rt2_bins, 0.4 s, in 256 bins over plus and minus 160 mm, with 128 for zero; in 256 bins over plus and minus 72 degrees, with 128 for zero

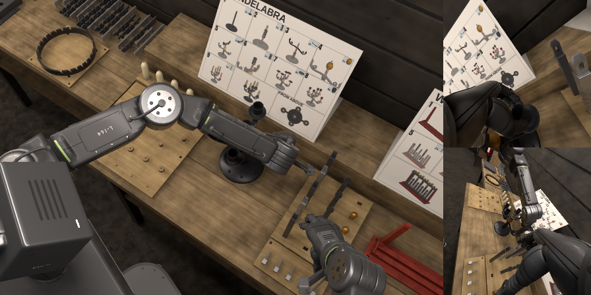R 471 -227 324, 0 0 -100, 44 90 0, 81, tips 13 -10 103, 18 89 104, 3 89 105, -11 90 102, -24 88 86. L 641 17 157, 1 1 -100, -81 -59 -1, 22, tips 12 -21 104, 20 -55 105, 5 -56 105, -8 -36 47, -19 -35 43. Base. Camera 188 -290 1190, 28 37 -89, 80 -59 1

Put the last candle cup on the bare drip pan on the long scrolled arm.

0 128 128 128 128 128 128 0 128 128 128 128 128 128 128 128 128 128 128 128 128 128 128 127 128 128 128 130 50 233 128 128 128 128 129 128 128 128 128 128 128 128 128 128 128 128 128 128
